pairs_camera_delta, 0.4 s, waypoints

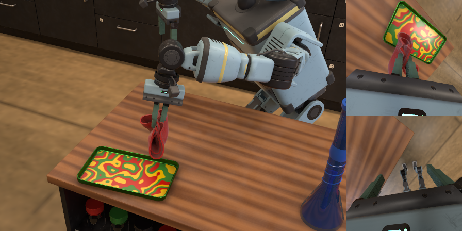R -21 -283 1600, -1 82 57, -35 -54 76, 110. L -45 23 1268, -19 91 37, -98 -16 -10, 10. Camera 891, 1 -82 -57

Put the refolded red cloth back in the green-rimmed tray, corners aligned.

R: position x=+0 y=+0 z=+0 | L: position x=-10 y=+17 z=-19 rotation rx=+1.6 ry=-24.0 rz=-8.2 grip=-5
